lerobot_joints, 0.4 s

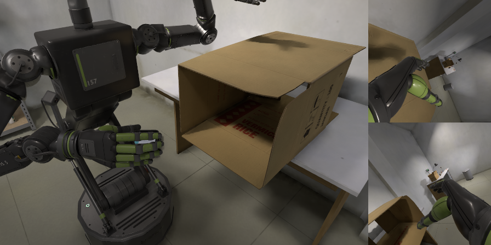R joints 31 50 -31 121 55 -20 77, 496 -89 1003, 19 96 -18, 94 -13 31, 96, tips 15 -12 123, 21 106 124, 4 106 125, -13 107 122, -28 104 102. L joints 30 81 35 129 65 -92 134, 382 415 1246, 92 -37 -11, -34 -92 21, 96, tips 15 12 123, 21 -106 124, 4 -106 125, -13 -107 122, -28 -104 102. Torso joints 305. Camera 871 -293 1314, -63 53 -57, 66 75 -3
{"right_j1.pos": 31.3, "right_j2.pos": 50.0, "right_j3.pos": -30.7, "right_j4.pos": 120.9, "right_j5.pos": 55.3, "right_j6.pos": -20.1, "right_j7.pos": 76.5, "right_grip.pos": 100, "right_thumb_x.pos": 15.0, "right_thumb_y.pos": -12.0, "right_thumb_z.pos": 123.1, "right_index_x.pos": 21.1, "right_index_y.pos": 105.6, "right_index_z.pos": 124.2, "right_middle_x.pos": 4.0, "right_middle_y.pos": 106.2, "right_middle_z.pos": 125.3, "right_ring_x.pos": -12.5, "right_ring_y.pos": 106.7, "right_ring_z.pos": 121.6, "right_little_x.pos": -28.1, "right_little_y.pos": 104.4, "right_little_z.pos": 102.2, "left_j1.pos": 29.9, "left_j2.pos": 81.4, "left_j3.pos": 34.5, "left_j4.pos": 128.8, "left_j5.pos": 65.1, "left_j6.pos": -92.3, "left_j7.pos": 133.7, "left_grip.pos": 100, "left_thumb_x.pos": 15.0, "left_thumb_y.pos": 12.0, "left_thumb_z.pos": 123.1, "left_index_x.pos": 21.1, "left_index_y.pos": -105.6, "left_index_z.pos": 124.2, "left_middle_x.pos": 3.9, "left_middle_y.pos": -106.2, "left_middle_z.pos": 125.3, "left_ring_x.pos": -12.6, "left_ring_y.pos": -106.9, "left_ring_z.pos": 121.5, "left_little_x.pos": -28.2, "left_little_y.pos": -104.4, "left_little_z.pos": 102.2, "t1.pos": 305.0}

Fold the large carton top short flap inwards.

{"right_j1.pos": 39.8, "right_j2.pos": 34.0, "right_j3.pos": -39.8, "right_j4.pos": 108.7, "right_j5.pos": 45.2, "right_j6.pos": -27.3, "right_j7.pos": 70.4, "right_grip.pos": 100, "right_thumb_x.pos": 14.9, "right_thumb_y.pos": -11.9, "right_thumb_z.pos": 123.1, "right_index_x.pos": 21.1, "right_index_y.pos": 105.6, "right_index_z.pos": 124.3, "right_middle_x.pos": 3.9, "right_middle_y.pos": 106.2, "right_middle_z.pos": 125.3, "right_ring_x.pos": -12.6, "right_ring_y.pos": 106.7, "right_ring_z.pos": 121.6, "right_little_x.pos": -28.2, "right_little_y.pos": 104.3, "right_little_z.pos": 102.2, "left_j1.pos": 29.9, "left_j2.pos": 81.3, "left_j3.pos": 34.6, "left_j4.pos": 128.8, "left_j5.pos": 65.1, "left_j6.pos": -92.3, "left_j7.pos": 133.6, "left_grip.pos": 100, "left_thumb_x.pos": 15.0, "left_thumb_y.pos": 12.0, "left_thumb_z.pos": 123.1, "left_index_x.pos": 21.1, "left_index_y.pos": -105.6, "left_index_z.pos": 124.2, "left_middle_x.pos": 3.9, "left_middle_y.pos": -106.2, "left_middle_z.pos": 125.3, "left_ring_x.pos": -12.6, "left_ring_y.pos": -106.9, "left_ring_z.pos": 121.5, "left_little_x.pos": -28.2, "left_little_y.pos": -104.4, "left_little_z.pos": 102.2, "t1.pos": 305.0}
